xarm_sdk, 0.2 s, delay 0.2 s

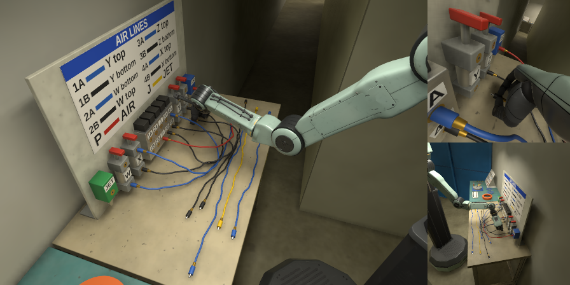R 769 212 37, 23 22 -95, 68 -73 0, 0, tips 22 45 128, 24 71 131, 8 54 75, -14 52 67. Base. Camera -136 604 762, 66 -36 -66, -48 -88 0
arm.set_servo_cartesian([768.9, 211.5, 37.1, -179.9, -18.7, 42.9])
arm.set_gripper_position(0)
arm.move_thumb(21.9, 45.2, 128.3)
arm.move_index(24.1, 70.7, 130.7)
arm.move_middle(8.2, 54.4, 74.7)
arm.move_ring(-13.6, 51.7, 67.0)
base.move(0.0, 0.0, 0.0)

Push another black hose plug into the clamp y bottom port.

arm.set_servo_cartesian([793.3, 236.8, 37.7, -180.0, -16.6, 40.5])
arm.move_thumb(24.9, 61.2, 119.8)
arm.move_index(27.6, 55.7, 122.3)
arm.move_middle(8.2, 54.4, 75.2)
arm.move_ring(-13.6, 51.7, 67.1)
base.move(-0.1, 0.0, 0.0)
